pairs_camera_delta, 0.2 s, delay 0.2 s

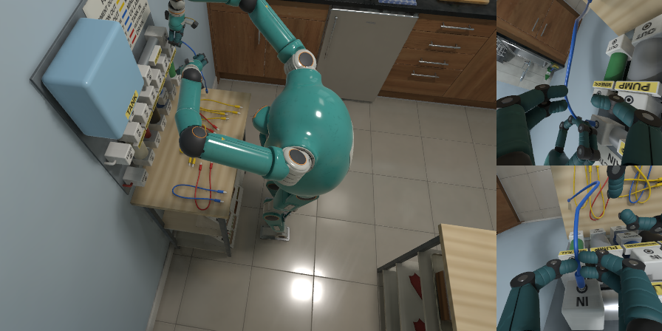R -288 -510 1294, -16 41 90, -24 87 -44, 1, tips 0 -11 130, 12 7 131, -12 8 130. L -237 -428 1303, -16 -52 84, -90 42 9, 30, tips 0 25 129, 12 -23 130, -12 -23 131. Base. Camera 2109, 0 -48 -88

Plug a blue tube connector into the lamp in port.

R: position x=-3 y=+0 z=+0 rotation rx=+0.0 ry=+0.1 rz=+0.0 grip=-1 thumb thumb_x=+0 thumb_y=+5 thumb_z=-3 index index_x=+0 index_y=-4 index_z=-2 middle middle_x=+0 middle_y=-4 middle_z=-2 | L: position x=-1 y=+0 z=+0 grip=+1 thumb thumb_x=+0 thumb_y=+0 thumb_z=+1 index index_x=+0 index_y=+0 index_z=+0 middle middle_x=+0 middle_y=+0 middle_z=+0
